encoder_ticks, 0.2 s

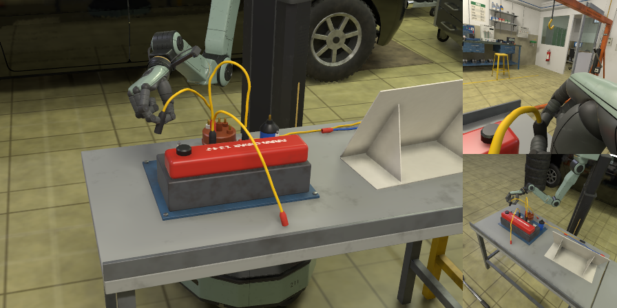R joints -26 14 111 13 -64 23, 621 357 188, 17 58 -80, 93 17 31, 5, tips 22 37 129, 24 69 131, 8 54 75, -13 52 67. Torso joints 605. Base. Camera 1418 1545 843, -58 -67 -46, -76 65 2
1757,2211,3316,2199,1322,2308,5,22,37,129,24,69,131,8,54,75,-13,52,67,605,0,0,2048

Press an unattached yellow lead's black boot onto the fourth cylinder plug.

1730,2222,3325,2154,1247,2426,0,24,53,122,27,55,123,8,54,75,-13,52,67,605,0,0,2048
